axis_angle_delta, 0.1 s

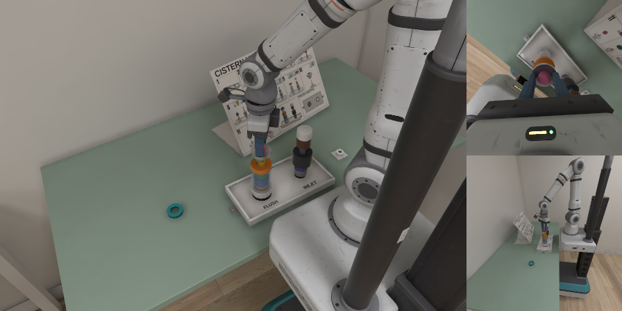R 327 120 1011, 0 0 -100, 77 -64 0, 36. Base. Camera -236 453 1627, 65 -29 -70, -47 -88 -7

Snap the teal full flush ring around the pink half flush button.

position: 0.1 0.0 0.5
base: 0.0 0.0 0.0
